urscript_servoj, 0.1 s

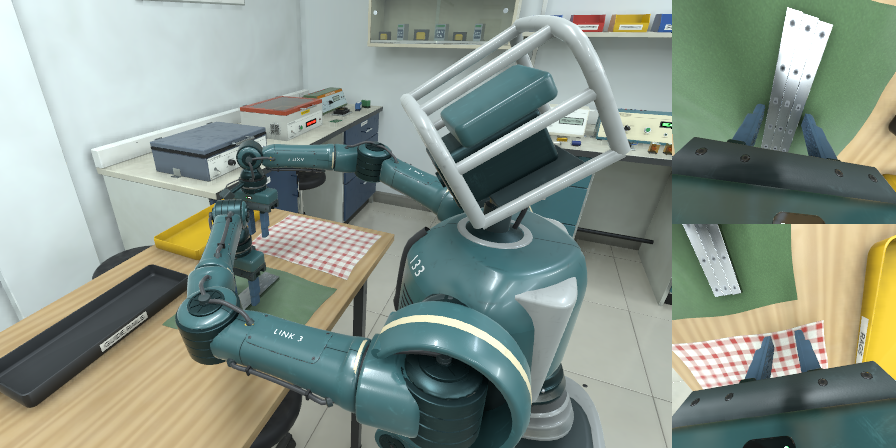R joints 102 24 -97 56 -80 94 -59, 600 -199 84, 0 0 -100, 100 2 0, 30. L joints 88 5 -83 66 86 -94 -30, 523 -18 21, 0 -2 -100, 100 -2 0, 53. Torso joints 257. Base. Camera 29 546 578, 37 -81 -46, -91 -42 0
servoj([1.7720, 0.4244, -1.6941, 0.9789, -1.3931, 1.6415, -1.0377]) # right
rq_move(185) # right
servoj([1.5345, 0.0888, -1.4508, 1.1568, 1.5007, -1.6477, -0.5315]) # left
rq_move(132) # left
set_torso([0.257])
set_base([0.000, 0.000, 0.0000])

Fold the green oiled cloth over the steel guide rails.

servoj([1.7657, 0.4051, -1.6995, 0.9406, -1.4007, 1.6332, -1.0142]) # right
set_base([0.000, 0.000, -0.0001])
